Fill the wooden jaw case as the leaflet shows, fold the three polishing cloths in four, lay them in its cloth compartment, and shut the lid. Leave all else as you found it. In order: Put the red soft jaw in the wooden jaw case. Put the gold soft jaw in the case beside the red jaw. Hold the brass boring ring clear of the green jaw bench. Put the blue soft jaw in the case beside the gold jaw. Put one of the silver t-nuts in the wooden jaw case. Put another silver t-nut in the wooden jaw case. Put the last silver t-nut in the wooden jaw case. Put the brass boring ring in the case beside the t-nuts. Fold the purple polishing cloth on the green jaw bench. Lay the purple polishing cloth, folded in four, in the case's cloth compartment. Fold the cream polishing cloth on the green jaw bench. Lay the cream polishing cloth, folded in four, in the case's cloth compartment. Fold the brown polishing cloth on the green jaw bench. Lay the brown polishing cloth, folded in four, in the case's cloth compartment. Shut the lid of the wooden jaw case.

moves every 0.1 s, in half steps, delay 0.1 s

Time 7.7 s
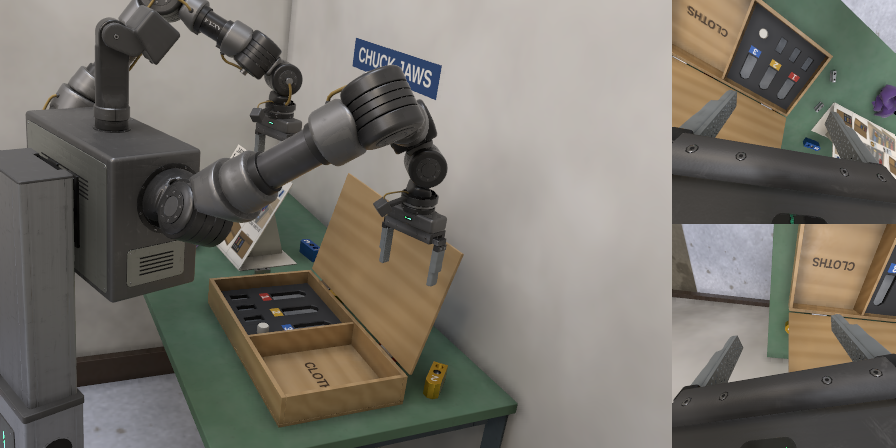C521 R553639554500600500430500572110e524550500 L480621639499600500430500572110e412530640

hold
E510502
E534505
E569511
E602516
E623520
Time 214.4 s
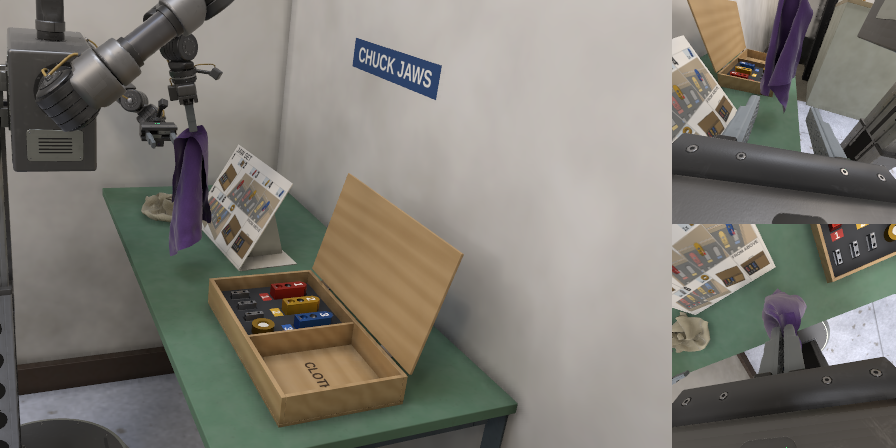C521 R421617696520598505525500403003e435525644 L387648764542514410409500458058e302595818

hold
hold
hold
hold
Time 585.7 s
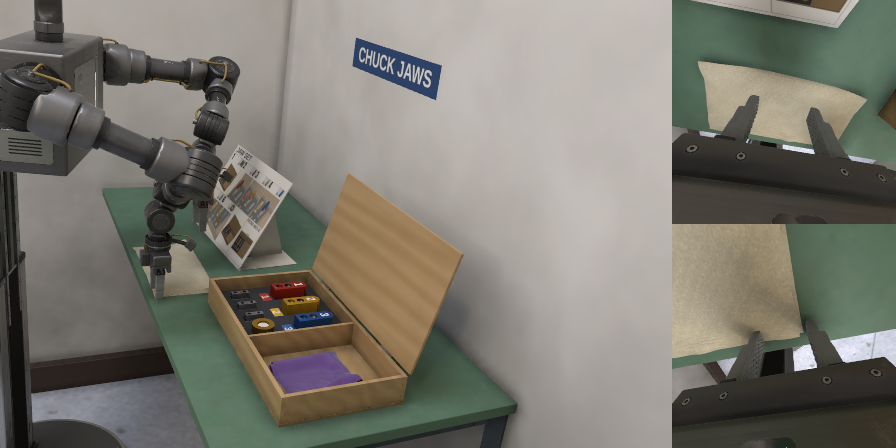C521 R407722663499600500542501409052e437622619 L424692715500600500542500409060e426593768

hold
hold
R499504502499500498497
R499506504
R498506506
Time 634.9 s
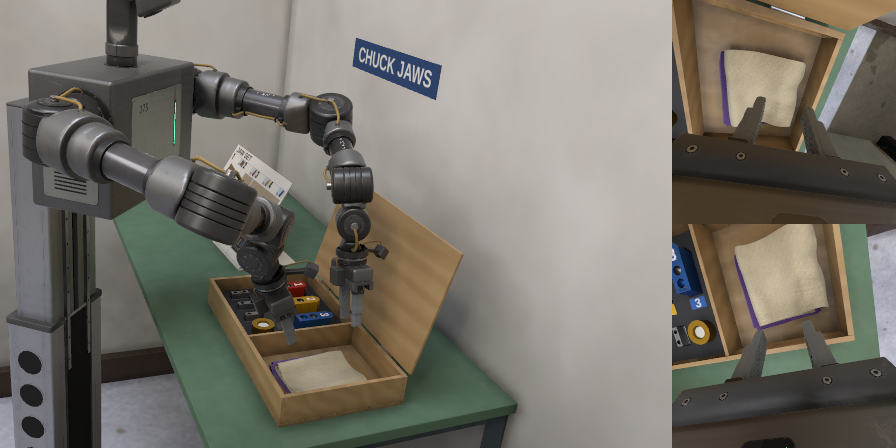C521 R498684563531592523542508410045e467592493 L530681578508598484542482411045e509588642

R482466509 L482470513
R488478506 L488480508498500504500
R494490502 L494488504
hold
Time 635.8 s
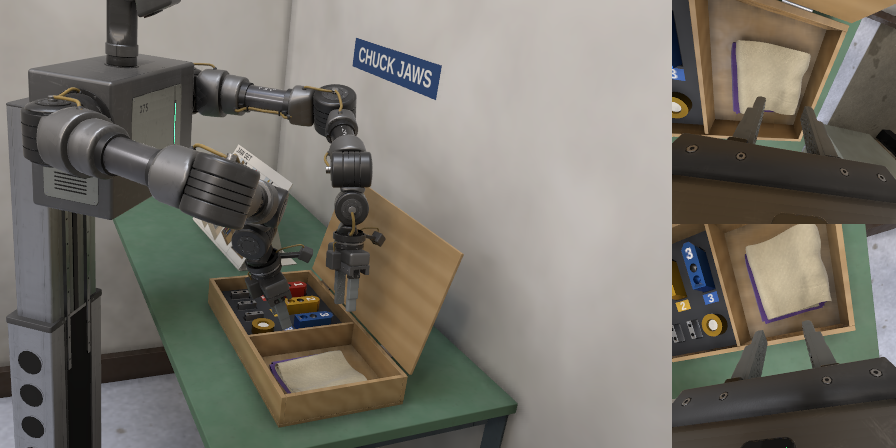C521 R494678565530593522542508410045e468587493 L527675580505598482542482411045e511583648

R492492500502492496500 L489492530502514500500
R488488498504490496500 L483490540504520500500e507476536
R482486499506484494500 L478488555504526498500
R478484497506482492500 L474484565506530498500
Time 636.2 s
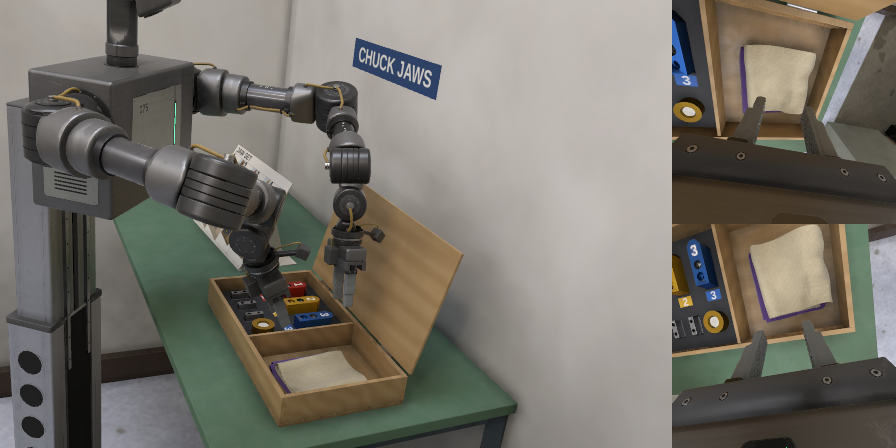C521 R493676565531592525546508412045e467587491 L525674585503599483535483408045e512581652

R474482499508478490500 L472482569506532498500
R472480499508476490500 L472482571506534500500
R472480497508476490500 L472484571506532500500
R472480497508476490500e461504457 L472484571506532500500
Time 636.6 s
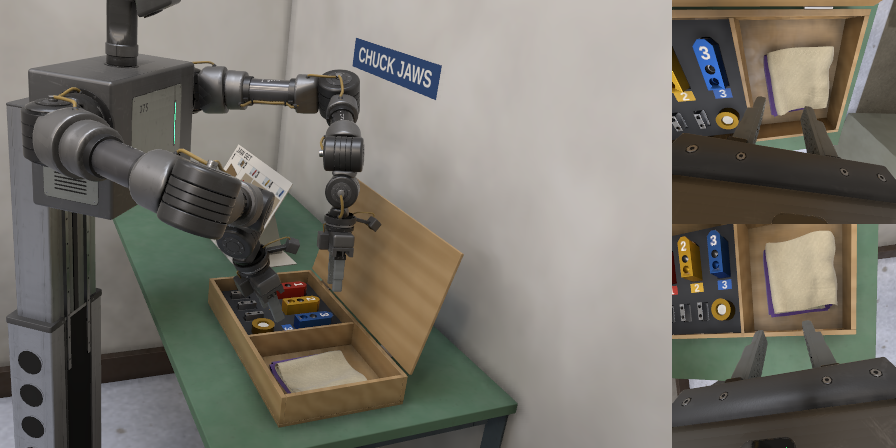C521 R489673565533589533558509419045e461588484 L520671597502599486515486402045e513576662

R472480497508476490500e461502457 L472482573506534498500
R470478497508474492500 L472482571506534498500
R470478497508474492500 L472482571506532498500
R470478499510474490500 L472482571506532500500
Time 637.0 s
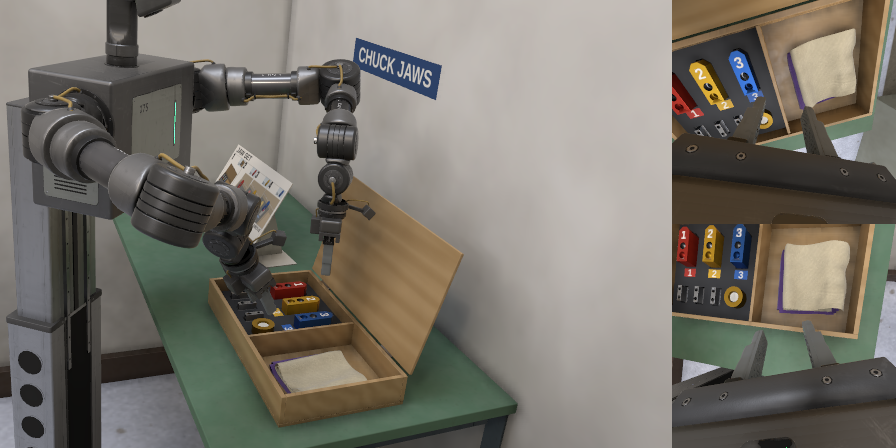C521 R484669564532585542570508429045e454588476 L515668610501599489494489401045e513571673

R470480497510476490500 L472482571506534500500e489470550
R470480497510476490500 L474482571506534500500
R470478497508476490500 L474484571506532498500
R470478497508474490500 L474484573506532498500
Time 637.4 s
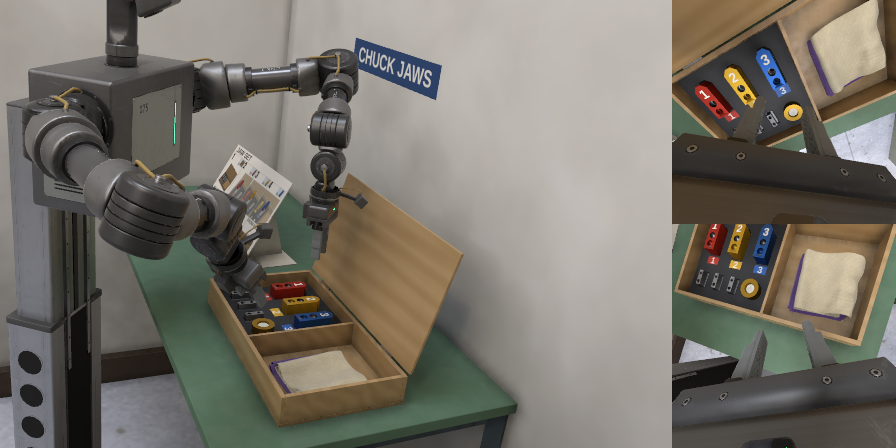C521 R478665563530580552581507442045e445590469 L510664623499600493473493404045e511566683

R470478499508474490500 L472482573506534500500
R470480497508476490500 L472482571506534500500
R472480497508478492500 L472482571506534500500
R474482497508478492500 L474484569506532498500
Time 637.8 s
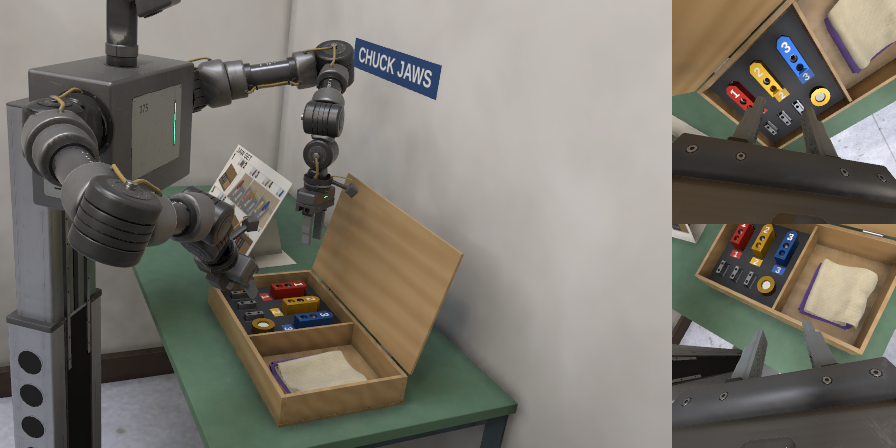C521 R473661563526576560590503456045e437591463 L505661637499600496453496412045e508563693

R478484499506482494500 L476484563506528498500
R482488499506486494500 L479488553504524500500e481484539
R488490498504490496500 L485492538504518500500
R492494498502492498500 L491494526502512500500
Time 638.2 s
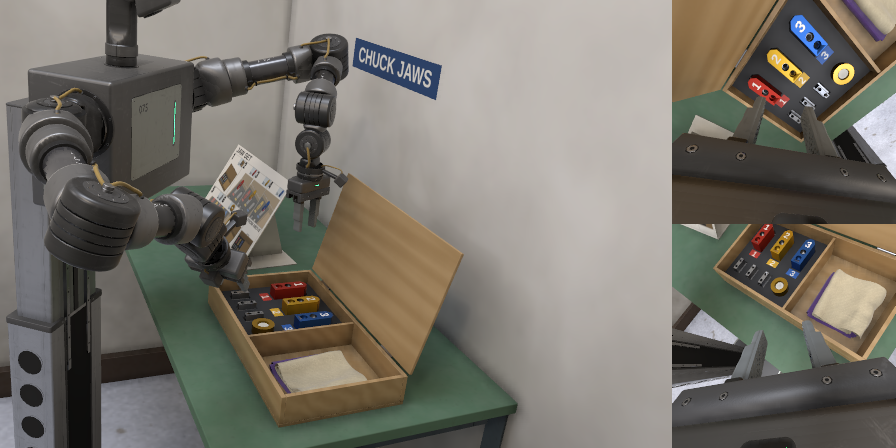C521 R468658562522572566595500467045e432591460 L500658648500600499437499422045e504560703

L496496512502506500500
R498500500
L500500502
hold
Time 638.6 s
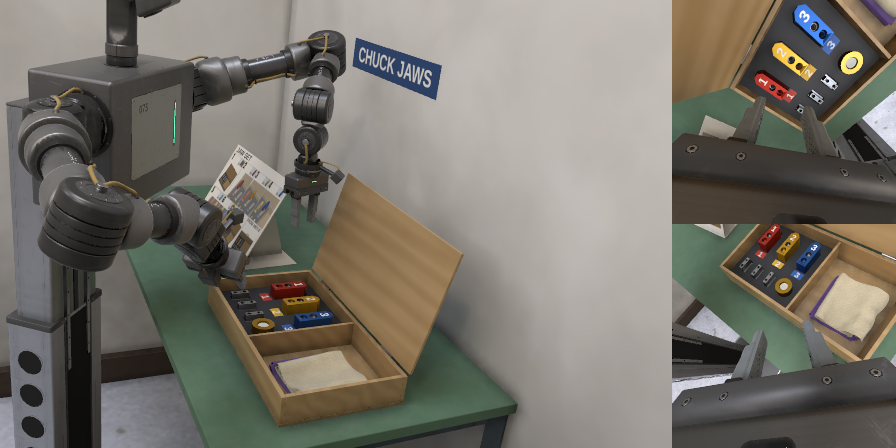C521 R467658562521571567596500471045e430591459 L499657652500600500433500426045e503559705

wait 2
B500500499
B499500493
B497500481
L500500498 B495500466
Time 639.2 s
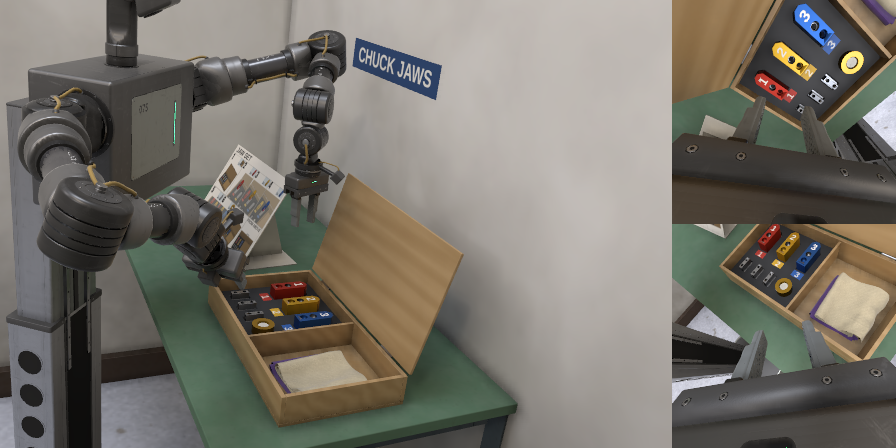C521 R467658562521571567595500470045e429591459 L499657652500600500432500426045e503559705

R496500496 L498498496 B493500452
B492500441
B490501431
R498498498 L500498498500502500500 B489501424
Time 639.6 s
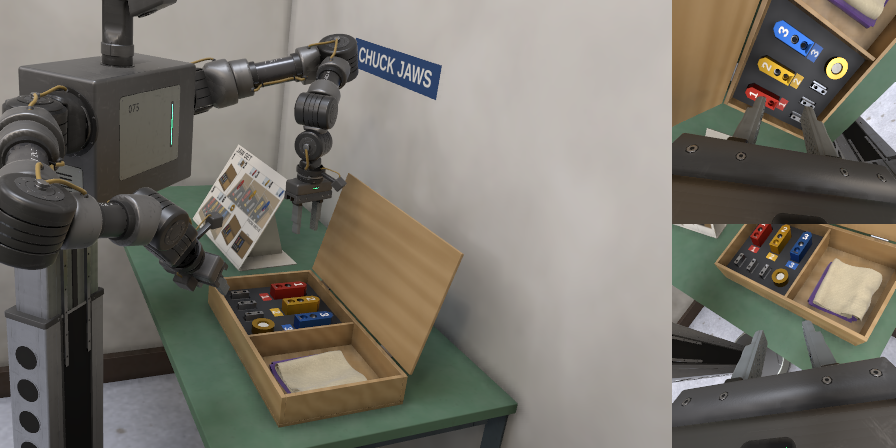C521 R458658553529571564591500459045e408591456 L501657638500600500424500435045e511559691

L500500498 B488501421
R498498501 B489501421
B489501422
B489501427
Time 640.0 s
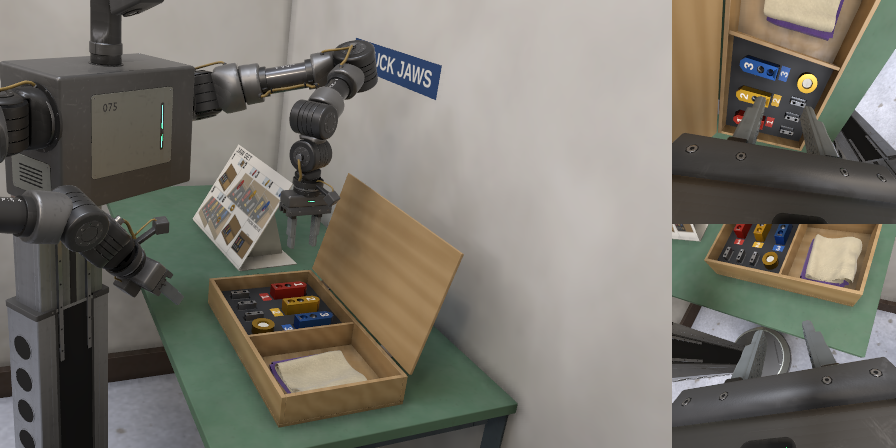C521 R438658540542571556580500440045e369591456 L499657613500600500411500454045e521559662

B490501434
B492501443
B494500456
R504500502 L502500503 B495500468
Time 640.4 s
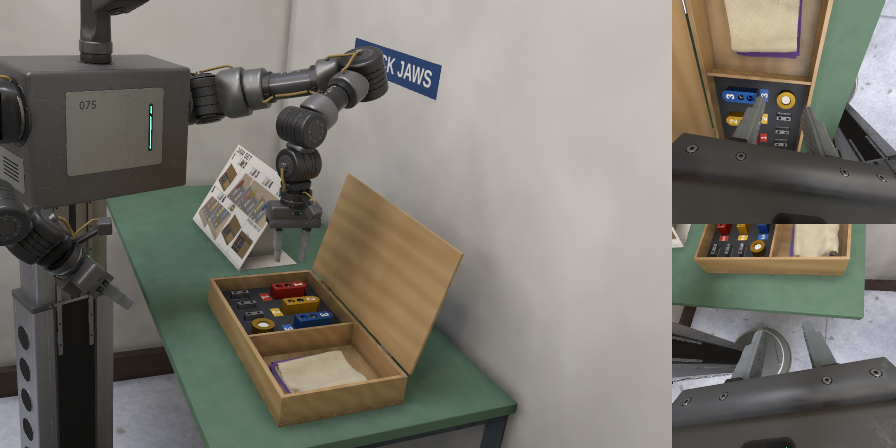C521 R420658533552571547567500426045e335591464 L494657593500600500404500472045e525559637

B497500482
L503500505 B496500494
R504500502 L502500503500498500500 B487500501
L502500503 B472500501
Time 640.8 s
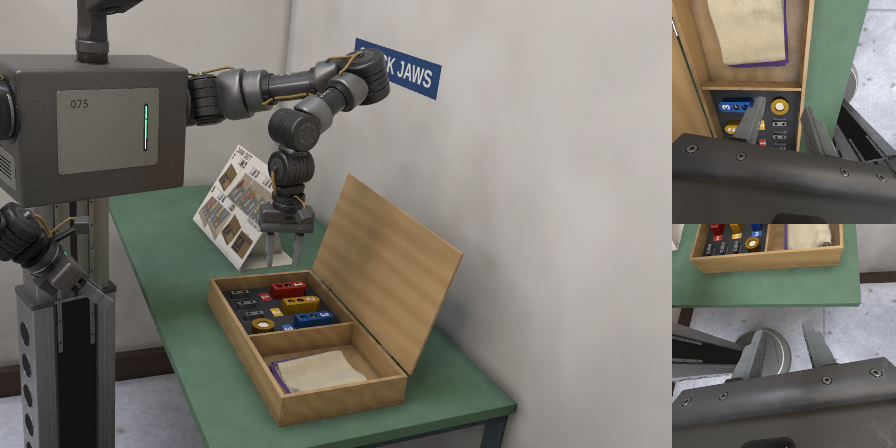C521 R413658531555571544562500421045e325591468 L491657587500600500402500478045e525559629

R496498508499500498500 B458500501
R488494511 B448500501
B439500501
B437500500
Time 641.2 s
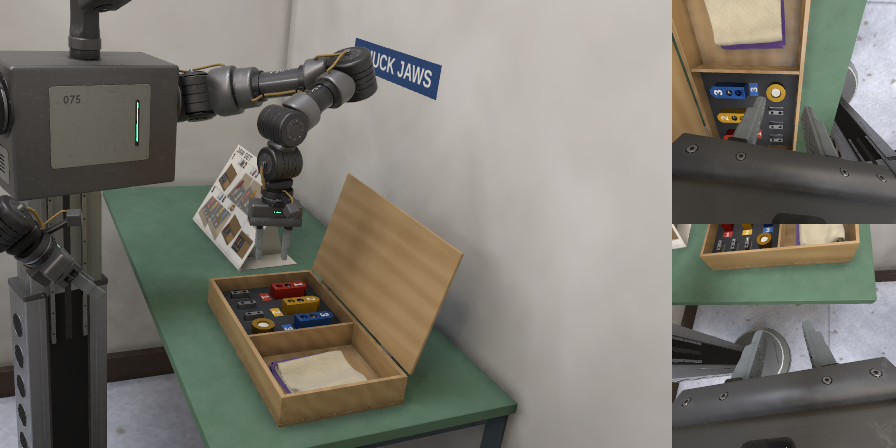C521 R405658543555571544562500422045e315591479 L482658599500600501403500477045e514559641

B436500500
B442500501
B451500501
B461500501
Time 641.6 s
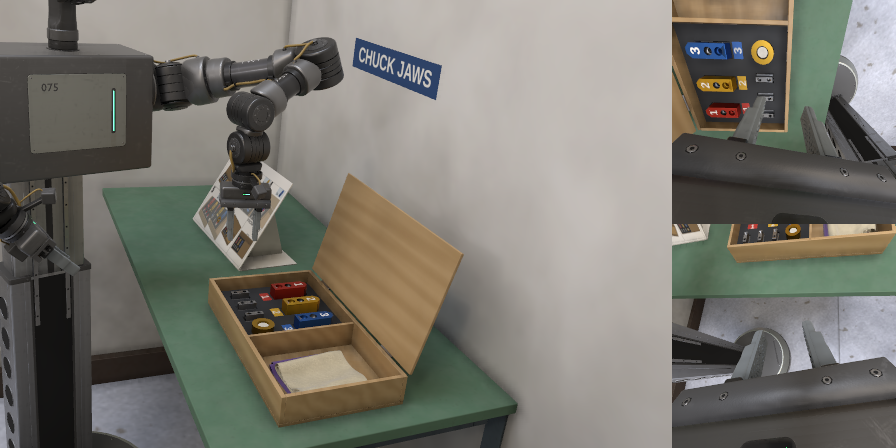C521 R387657562556571543562499422045e299591498 L464657618500600500403500477045e498559660

B476500500
B490500501
B499500505
B500500512
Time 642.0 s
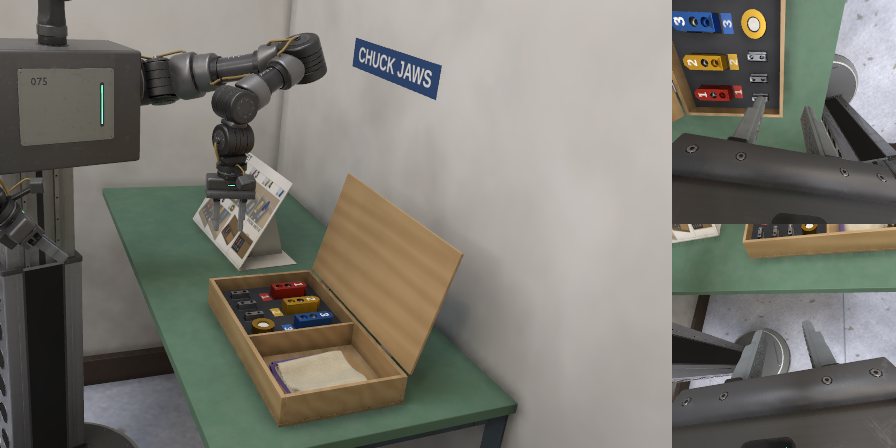C521 R379657571556571543562499422045e291591506 L456657628500600500403500477045e490559668

B499500522
R499498506 L497498507 B498500531
B497500539
B496500546
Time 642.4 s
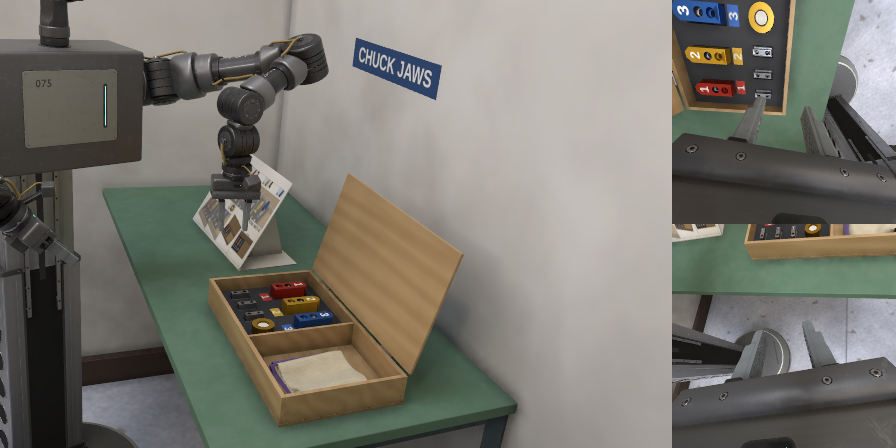C521 R385658572553571547567500425045e299591504 L458657633500600501404500471045e489559677

L503502501 B496500554
R503502498 L503502498 B496500560
B496500566
B495500571
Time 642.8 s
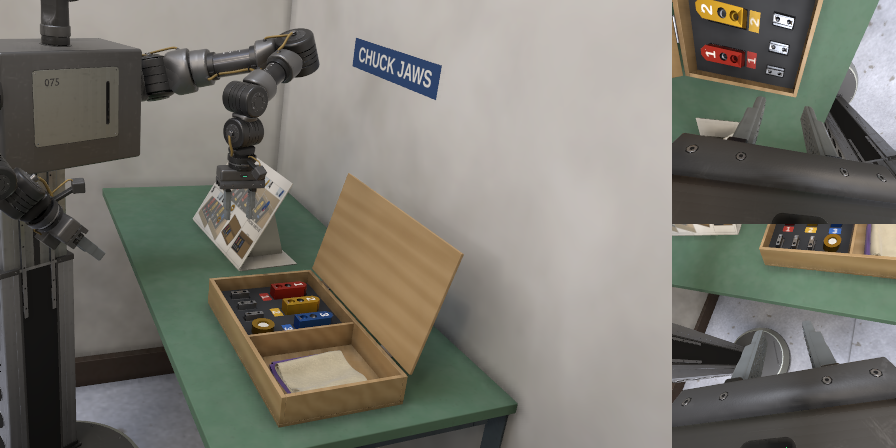C521 R395658581545571554577500436045e321591501 L459657652500600501409500458045e483559700

L498498505 B495500577
B494500582
L499500502 B494500585
B494499587
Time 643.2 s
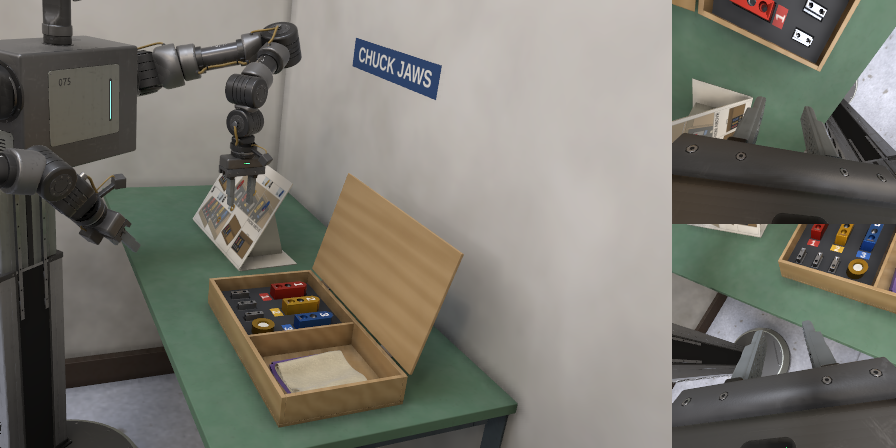C521 R408658596533571562589499454045e353592501 L456657679500600500421500439045e470559730

B494499588
B494499588
B494499587
B494499587
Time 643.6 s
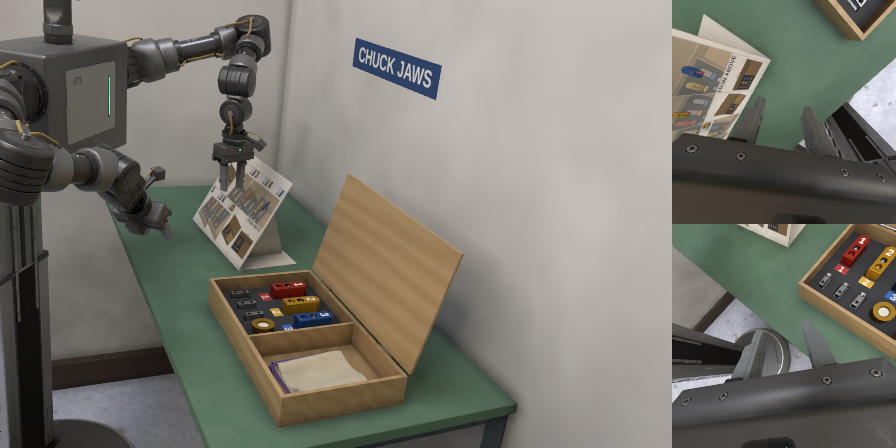C521 R420658616516571568597500477045e390592511 L445657708500600500438500422045e445559761

B494499584
R500500500 B494500583
B494500579
B495500575
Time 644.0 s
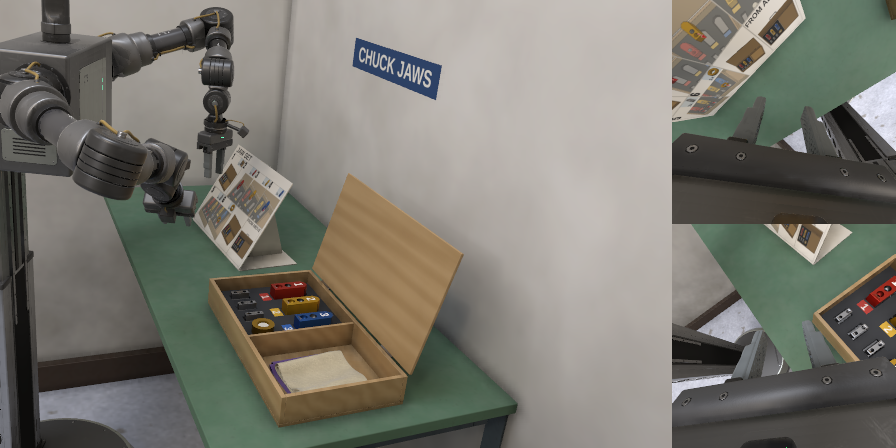C521 R425658638500571570600500501045e421592528 L428657733500600500459500409045e415559785

B495500570
B496500563
B496500558
B497500550
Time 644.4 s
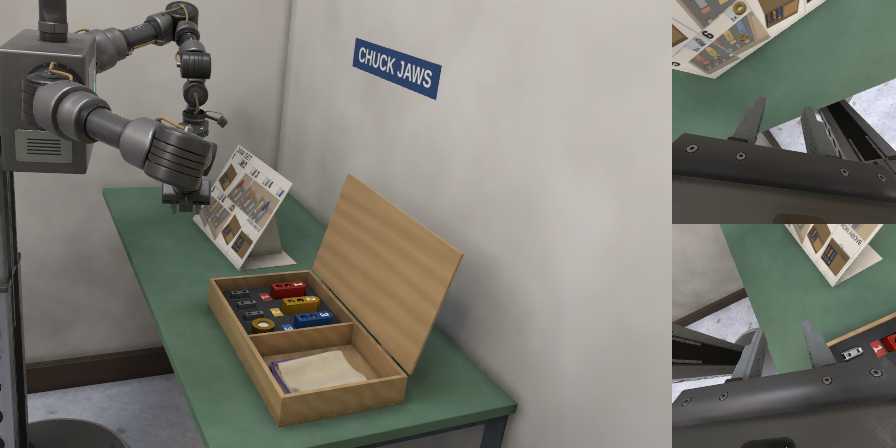C521 R426658656485571569598500521045e444592549 L409657750500600500478500403045e387559799

L501500498 B497500541
B497500534
R501500496 B498500526
L501498498 B499500518
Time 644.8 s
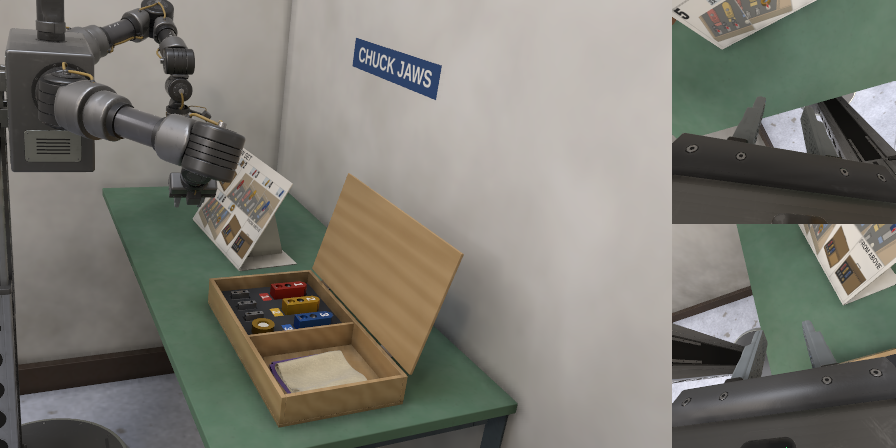C521 R424658668477571567594500533045e456592563 L396657759500600500490500400045e368559804

L502498497 B499500509
R501500498 L504500498
hold
hold
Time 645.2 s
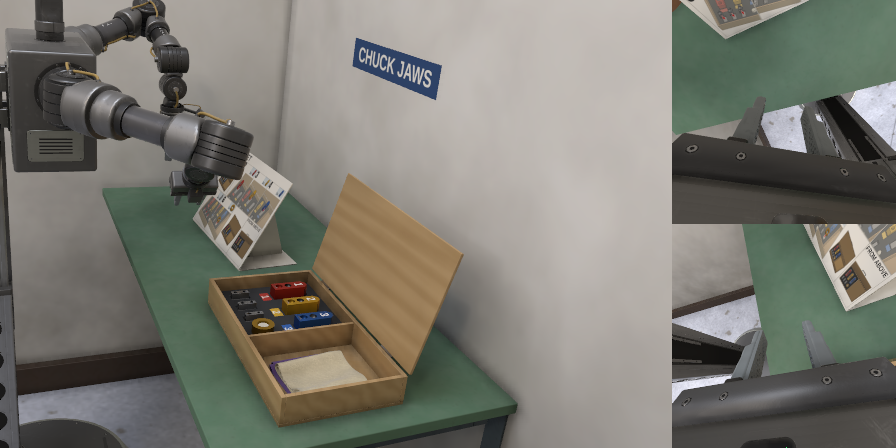C521 R423658670475571566593499536045e458592567 L393657761500600500493500400045e363559805

hold
hold
L498500509500500500505
L497502518501498498500
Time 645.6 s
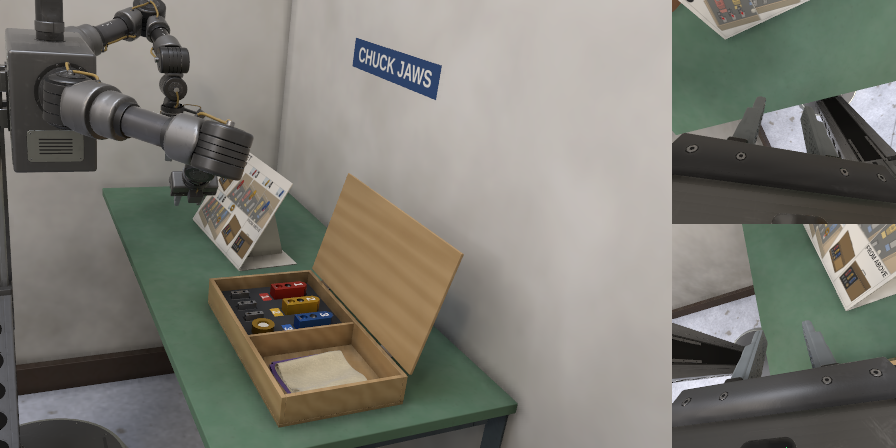C521 R424658670475571566593499536045e458592567 L393657760500600500493500400045e363559805

L496502532501496496500
L495504546502494494500
L493504562502492494500
L492506571502492494500
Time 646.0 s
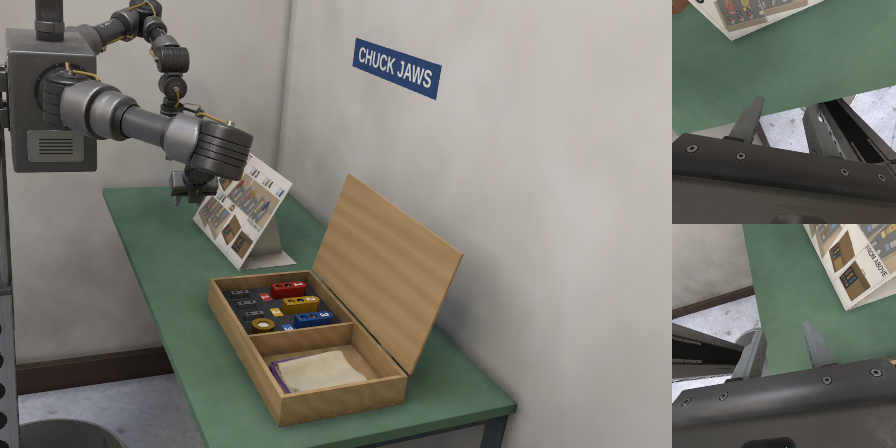C521 R424658670475571566593499536045e458592566 L392658765502600501495501400050e358560808

L490508577503490492500
L491508578503490492500
L491506578503490492500e429514525
L491506578503492492500e433512520
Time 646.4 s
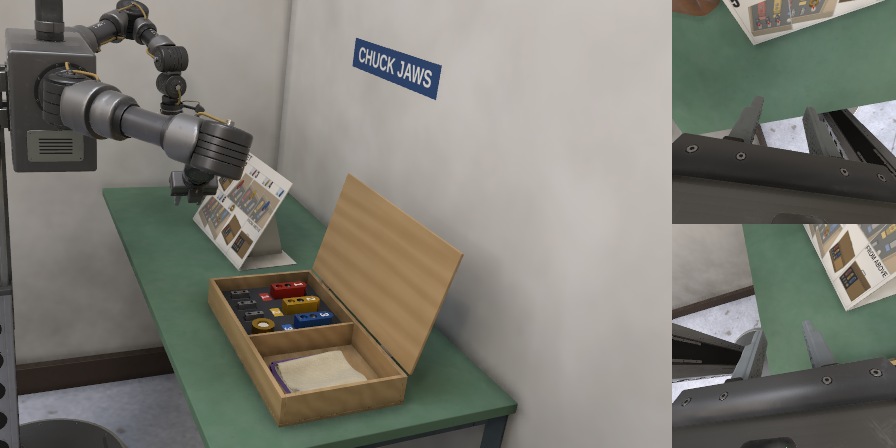C521 R424658670475571566593499536045e458592566 L391659781506600502502502400050e342565815

L491506578503492492500
L491506578504490491500e434528518
L493506577504490491500e438536516
L490508577503490492500
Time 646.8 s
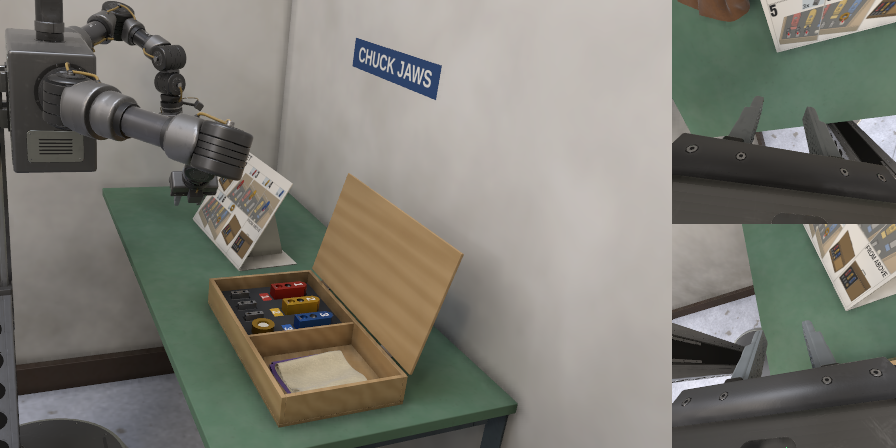C521 R424658670475571566593499536045e458592566 L389660794511599504507503400050e333567817

L491508578503490492500
L491506578503490492500
L497508575503490492500
L501510568503492492500
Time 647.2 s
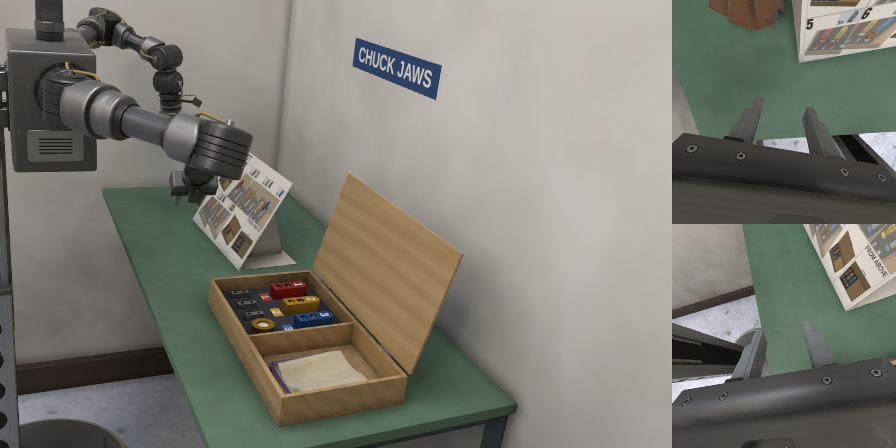C521 R423658670475571566593499536045e458592566 L388662808515599507514505401050e322573819

L512516564503492490500
L520520557503490490500e488528503
L529526552503490490500e500526503
L534528545503490490500
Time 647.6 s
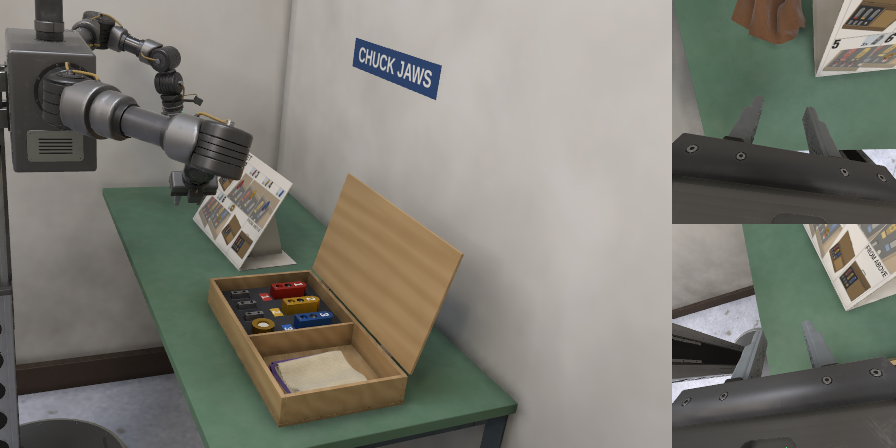C521 R423658670475571566593499536045e458592566 L390664821521597509519505402050e318576820

L539530544502490487500
L541530543502490487500
L539530544501490488500
L539530544501490488500
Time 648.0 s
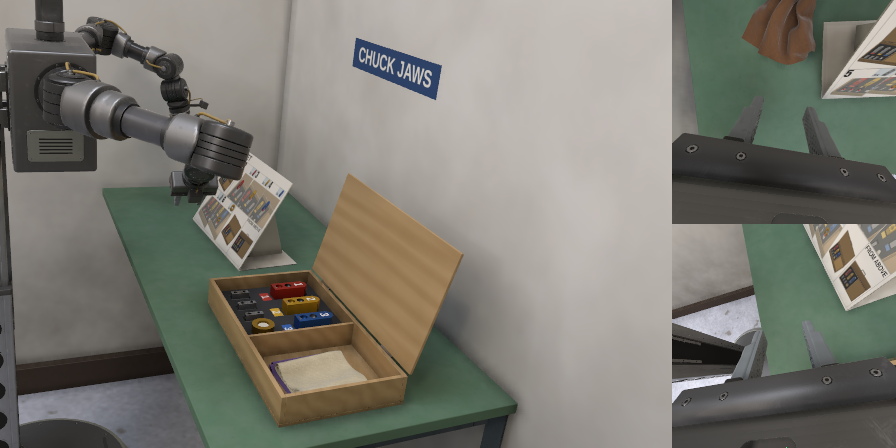C521 R424658670475571566593499536045e458592567 L396670829527596512526504404050e321580820

L539530544501490488500
L539530541504490488500
L539530541504490488500
L537528540502492487500
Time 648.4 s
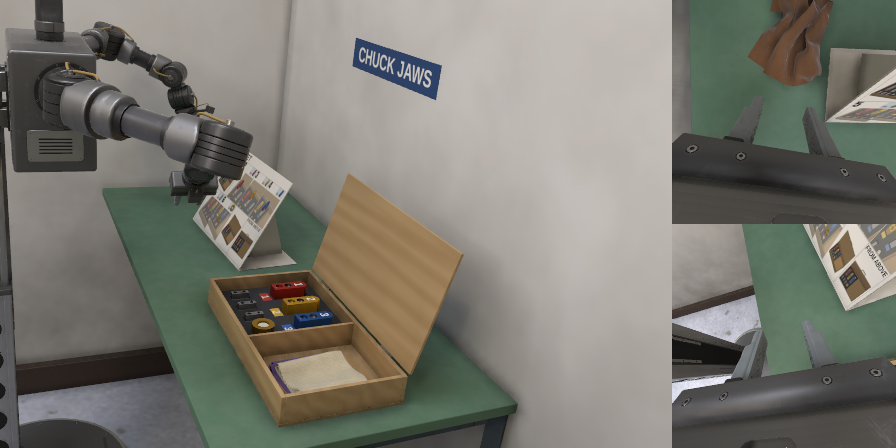C521 R423658670475571566593499536045e458591567 L404676838533593514533503405050e326584820

L534526538501492488500
L529522534502492491500
L524516525502494494500
L515510516501496496500
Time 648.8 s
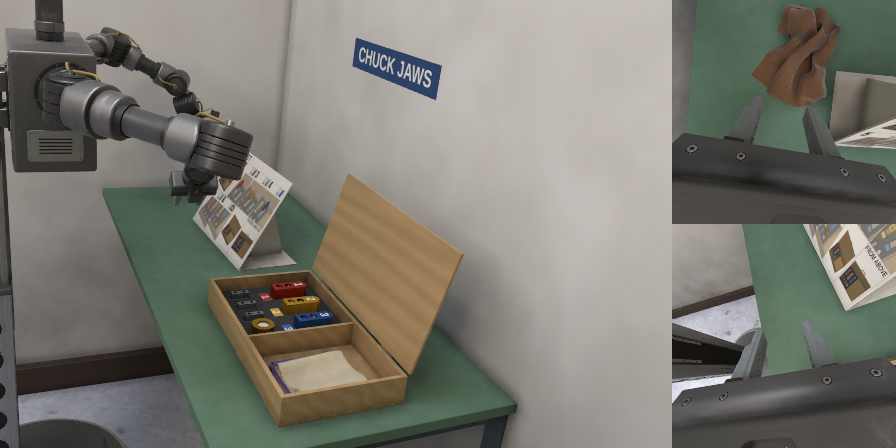C521 R423658670475571566593499536045e458591567 L410681845538591517538502407050e331588819

L507504508
L502502501
hold
hold
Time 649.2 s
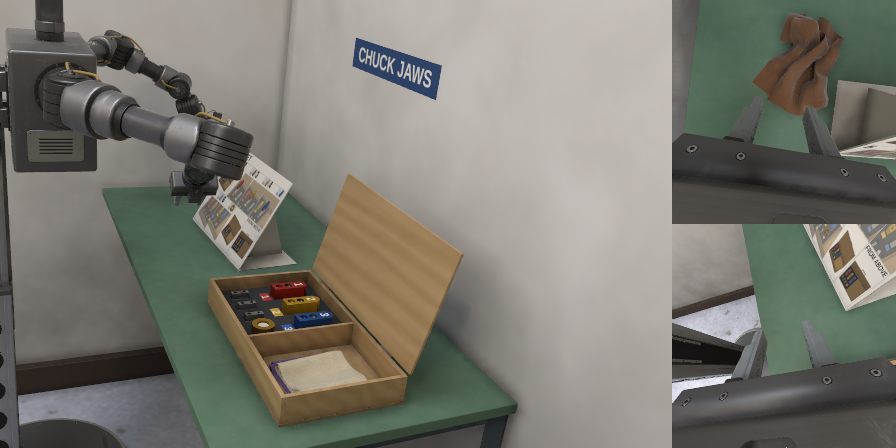C521 R424658670475571566593499536045e458592567 L412683847539590518539501408050e332589819

hold
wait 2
L497500500
hold
hold
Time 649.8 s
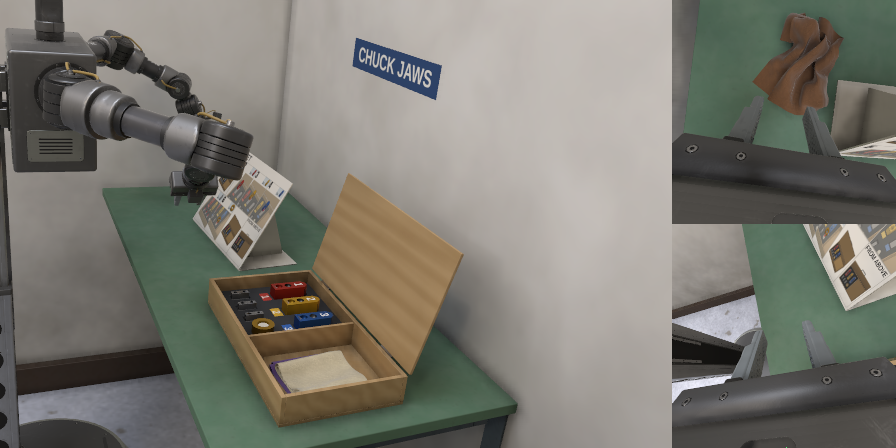C521 R424658670475571566593499536045e458592567 L412683847539590518539501408050e332589819

hold
hold
L498500499 B501500500
L495500496 B503500500
L491500496 B505500500
